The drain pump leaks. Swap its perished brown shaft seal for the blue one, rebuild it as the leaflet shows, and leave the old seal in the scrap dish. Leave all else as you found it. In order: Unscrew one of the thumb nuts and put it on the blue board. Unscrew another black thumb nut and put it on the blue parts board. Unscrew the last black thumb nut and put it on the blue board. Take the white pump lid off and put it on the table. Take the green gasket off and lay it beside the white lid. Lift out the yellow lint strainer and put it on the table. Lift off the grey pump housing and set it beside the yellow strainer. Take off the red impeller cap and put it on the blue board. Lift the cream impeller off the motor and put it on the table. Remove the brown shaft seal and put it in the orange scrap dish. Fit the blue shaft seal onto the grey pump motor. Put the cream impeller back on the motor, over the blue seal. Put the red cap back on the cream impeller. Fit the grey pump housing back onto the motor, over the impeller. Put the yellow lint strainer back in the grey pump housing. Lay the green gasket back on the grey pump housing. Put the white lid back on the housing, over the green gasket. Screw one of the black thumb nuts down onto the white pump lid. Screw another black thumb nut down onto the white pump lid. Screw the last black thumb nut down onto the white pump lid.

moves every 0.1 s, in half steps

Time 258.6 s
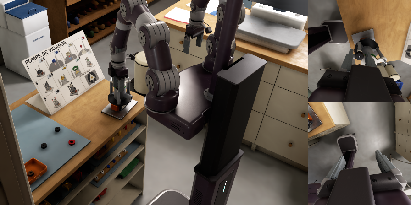C538 R562715636500600500567500574094e576604594 L472749590500600500434500575039e489632559

L500498498500388500500
L498498498500388500500
L500498498500388500500
L500500498500394500500
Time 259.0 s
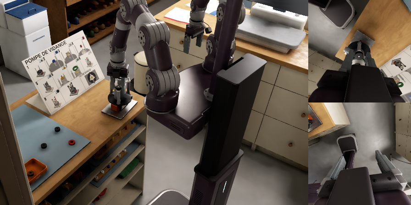C538 R562715636500600500567500574094e576604594 L471749590501600500400501502039e489632559

L500500498500434502500
L500498498502476502500
L502498498502496500500
L502498496500500500461
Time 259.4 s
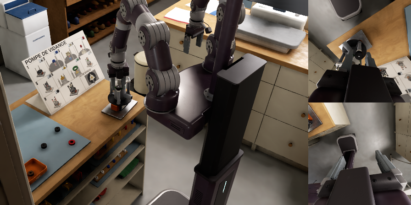C538 R561715636500600500567500574094e576604594 L471749590500600500404500472039e489632559

hold
L500498498
hold
hold
hold
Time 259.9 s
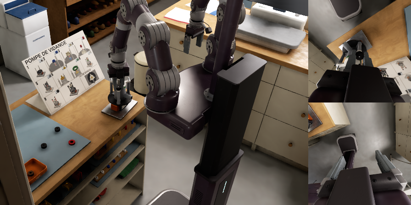C538 R562715636500600500567500574094e576604594 L471749590500600500404500472024e489632559

L500498498500546500500
L500498498500592500500
L500498498500612500500
L500498498500612500500
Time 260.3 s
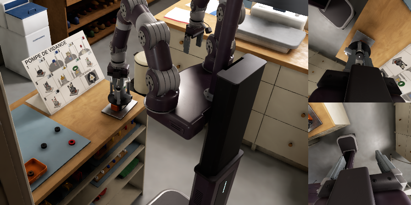C538 R562715636500600500567500574094e576604594 L471749590500600500403500525024e489632559

L500498498500612500500
L500498498500614500500
L500498498500614500500
L502498496500612500500
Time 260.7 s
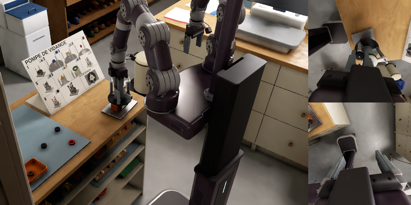C538 R562715636500600500567500574094e576604594 L472749590500600500445500583024e489632559

L500498496500612500500
L500498496500612500500
L502498496500612500500
L502498496500612500500
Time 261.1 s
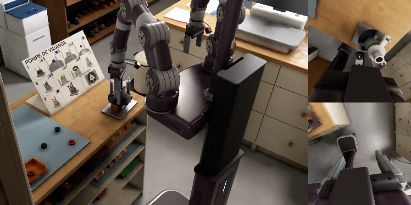C538 R562715636500600500567500574094e576604594 L472749590500600500533500594024e489632559

L502498498500614500500
L500500498500614500500
L500498496500612500500
L500498496500612500500
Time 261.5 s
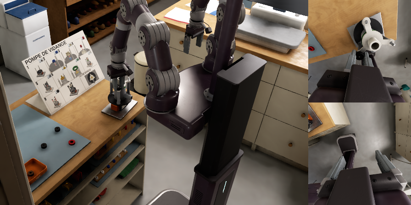C538 R562715636500600500567500574094e576604594 L472749590500600500592500539024e489632559

L500498496500612500500
L500498496500614500500
L500498496500612500500
L500498496500612500500
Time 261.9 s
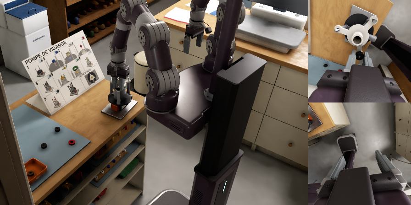C538 R562715636500600500567500574094e576604594 L471749590500600500591500458024e489632559

L500498496500612500500
L500498496500614500500
L500498496500614500500
L500498498500612500500
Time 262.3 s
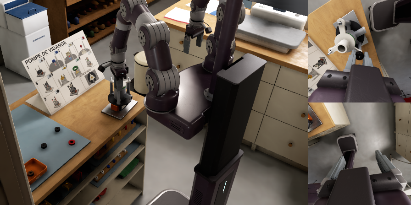C538 R562715636500600500567500574094e576604594 L471749590500600500530500405024e489632559

L500498498500612500500
L498498498500612500500
L500498498500612500500
L500498496500606500514
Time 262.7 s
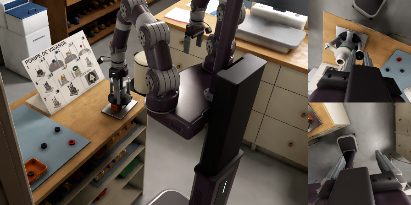C538 R562715636500600500567500574094e576604594 L471749590500600500450500413024e489632559

L500498496500568500500
hold
L500498498
L500498498500492500500
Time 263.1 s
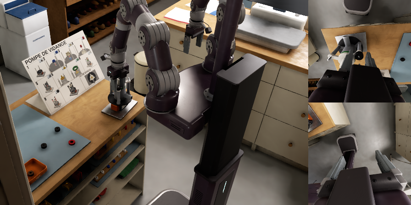C538 R561715636500600500567500574094e576604594 L471749590500600500427500432038e489632559

L502498498500454500500
L502498498500412500500
L500498498500390500500
L500500498500388500500
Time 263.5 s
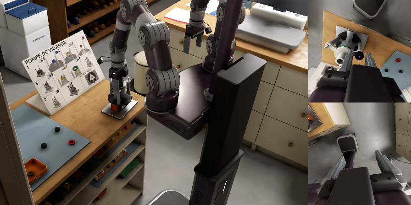C538 R562715636500600500567500574094e576604594 L471749590500600500472500404038e489632559

L500500498500388500500
L502498498500388500500
L502498498500386500500
L502498498500388500500
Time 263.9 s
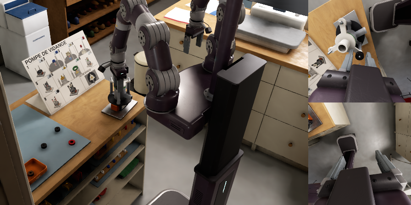C538 R561715636500600500567500574094e576604594 L471749590501600500552500414038e489632559

L500498496500388500500
L500498498500388500500
L500498498500388500500
L500498496500388500500
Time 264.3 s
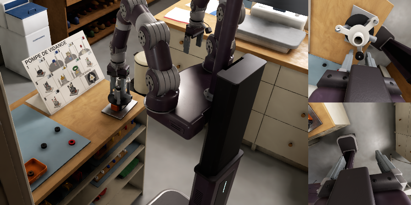C538 R562715636500600500567500574094e576604594 L471749590500600500598500480038e489632559

L502498496500388500500
L502498496500386500500
L500498498500386500500
L500500498500388498500
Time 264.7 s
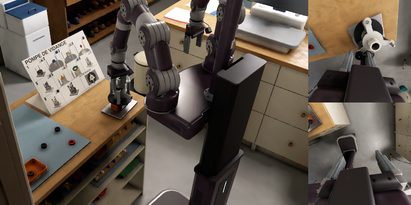C538 R562715636500600500567500574094e576604594 L472749590500600500586500551038e489632559

L500500496500388498500
L500498496500388500500
L500498498500388500500
L500498498500388500500
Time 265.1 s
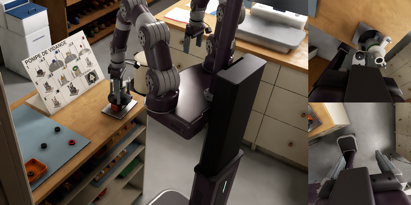C538 R561715636500600500567500574094e576604594 L471749590500600500511500599038e489632559

L500498498500388500500
L502498498500388500500
L502498498500386500500
L500498498500386500500
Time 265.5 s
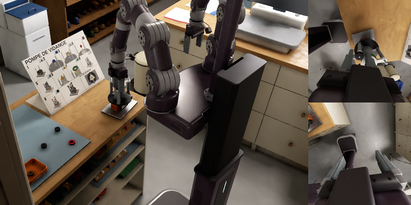C538 R562715636500600500567500574094e576604594 L471749590500600500442501582038e489632559

L500498498500388502500
L500498498500388502500
L500498498502388500500
L500498496502396500500
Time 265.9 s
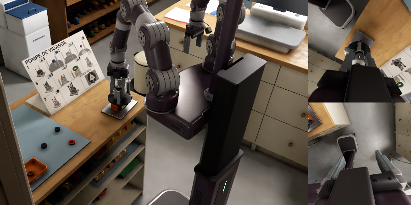C538 R562715636500600500567500574094e576604594 L471749590500600500400500502038e489632559

L502498496500434500500
hold
L500498498500496500500
L500498498500500500462
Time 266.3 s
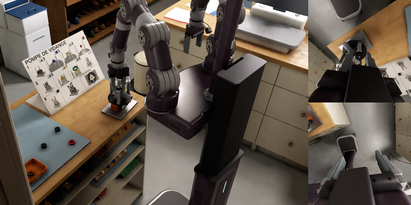C538 R562715636500600500567500574094e576604594 L471749590500600500404500472038e489632559

hold
hold
hold
hold
hold
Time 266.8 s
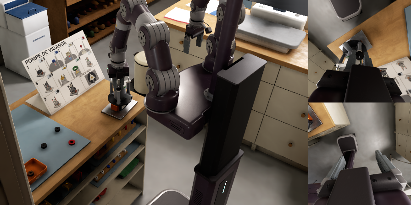C538 R562715636500600500567500574094e576604594 L471749590500600500404500472024e489632559

L500500498500546500500
L500500498500592500500
L500500498502612500500
L500500498502612500500
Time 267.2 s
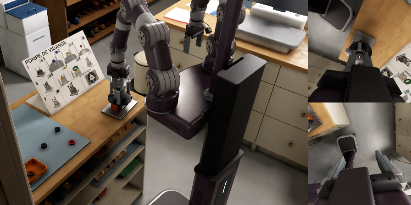C538 R562715636500600500567500574094e576604594 L471749590500600500403500525024e489632559

L500500498502612500500
L500500498502612500500
L500500498502612500500
L500500498502614500500
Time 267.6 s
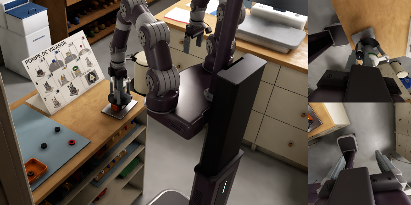C538 R562715636500600500567500574094e576604594 L471749590500600500462500593024e489632559

L500500498502614500500
L500500498502612500500
L500500498502612500500
L500500498500612500500
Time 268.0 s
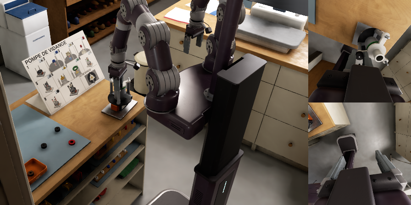C538 R562715636500600500567500574094e576604594 L471749590500600500534500594024e489632559

L500500498500612500500
L500500498500612500500
L500500498500614500500
L500500498500614500500
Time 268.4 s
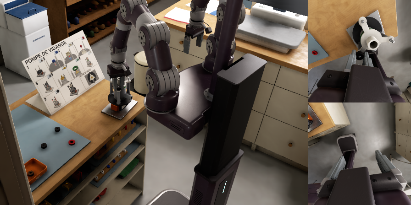C538 R562715636500600500567500574094e576604594 L471749590500600500596500529024e489632559

L500500498500612500500
L500500498500612500500
L500500498500612500500
L498498498500614500500
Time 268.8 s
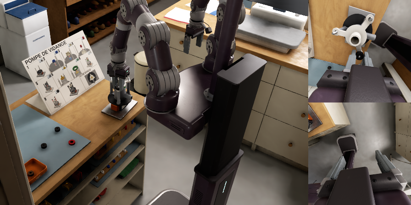C538 R562715636500600500567500574094e576604594 L471749590500600500591500458024e489632559

L498500498500614500500
L498500498500612500500
L498498498500612500500
L498498498500612500500
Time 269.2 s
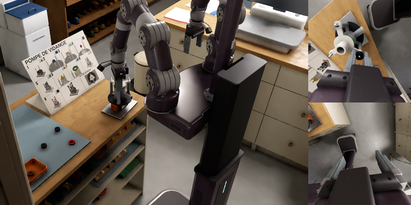C538 R562715636500600500567500574094e576604594 L471749590500600500530500405024e489632559

L498500498500612500500
L498500498500612500500
L500500498500614500500
L500500498500606500515
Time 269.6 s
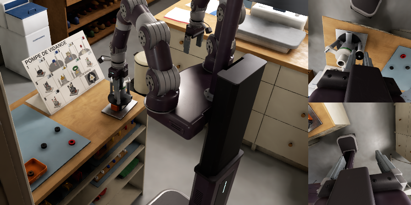C538 R562715636500600500567500574094e576604594 L471749590500600500442500419027e489632559

L500500498500566500514
L500500496500524500500
hold
L502498496500492500500
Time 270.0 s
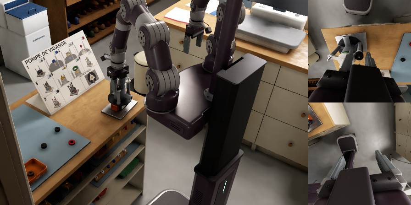C538 R562715636500600500567500574094e576604594 L471750590500600500427500431038e489632559

L502498498500454500500
L502498498500412500500
L500498498500390500500
L500498498500388500500
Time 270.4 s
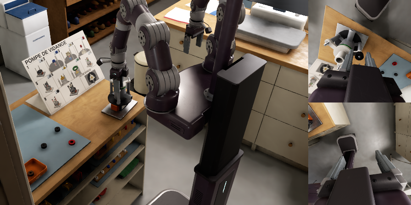C538 R561715636500600500567500574094e576604594 L471750590500600500482500402038e489632559

L500498496500388500500
L500498496500388500500
L500498496500388500500
L500498498500388500500
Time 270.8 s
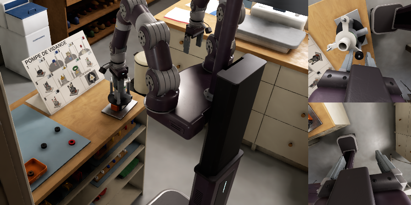C538 R562715636500600500567500574094e576604594 L471750590500600500560500420038e489632559

L500498498500386500500
L500498498500388500500
L500498498500388500500
L500498498500388500500
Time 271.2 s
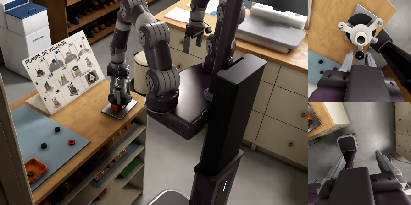C538 R562715636500600500567500574094e576604594 L471749590500600500600500491038e489632559

L502500498500388500500
L502500498500388498500
L502498498500386498500
L500498498500386500500
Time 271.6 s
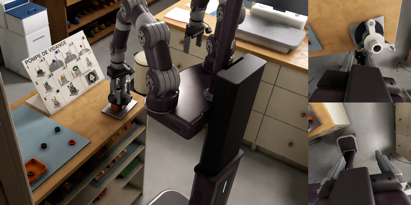C538 R562715636500600500567500574094e576604594 L471750590500600500574500567038e489632559

L500498498500388500500
L500498498500388500500
L500498498500388500500
L502498498500388500500
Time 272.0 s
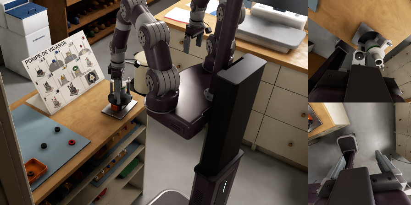C538 R562715636500600500567500574094e576604594 L471750590500600500501500600038e489632559

L500498496500388500500
L500498496500386500500
L500498496502386500500
L500498498502388500500
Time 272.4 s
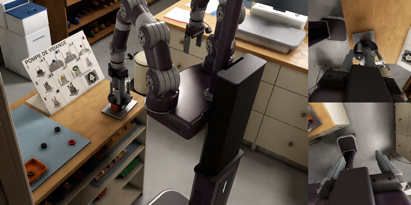C538 R561715636500600500567500574094e576604594 L471749590500600500426500568038e489632559

L502498498500388500500
L502500498500388500500
L502500498500388500500
L500500496500394500500
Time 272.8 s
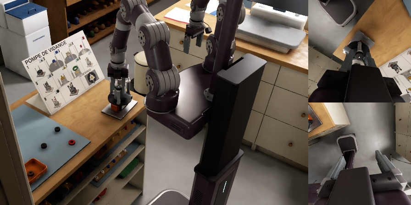C538 R562715636500600500567500574094e576604594 L471750590500600500400500502038e489632559

L500498496500434500500
L500498496500476500500
hold
L500498498500500500462
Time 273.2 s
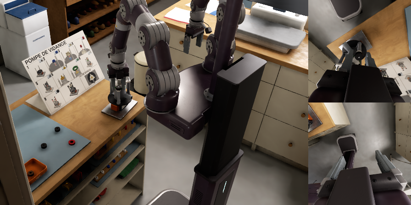C538 R562715636500600500567500574094e576604594 L471750590500600500404500472038e489632559

hold
hold
hold
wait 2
L500498498500546502500
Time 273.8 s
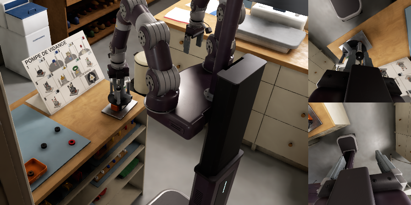C538 R562715636500600500567500574094e576604594 L471750590501600500404501472024e489632559

L498498498500592502500
L500498498502612500500
L500498498502612500500
L500498498502612500500
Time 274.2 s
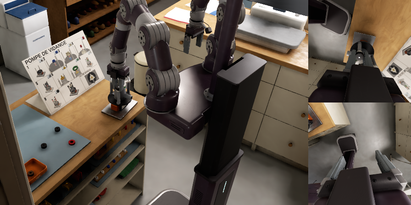C538 R562715636500600500567500574094e576604594 L471750590500600500410500544024e489632559

L500498498500612500500
L500498498500614500500
L500498498502612500500
L500498496502612500500
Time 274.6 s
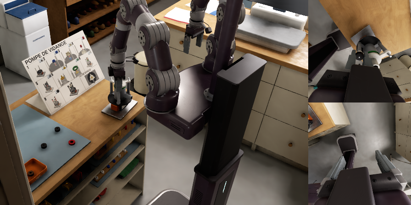C538 R562715636500600500567500574094e576604594 L471750590500600500482500598024e489632559

L500498496502612500500
L500498496500614500500
L500498496500612500500
L500498496500612500500
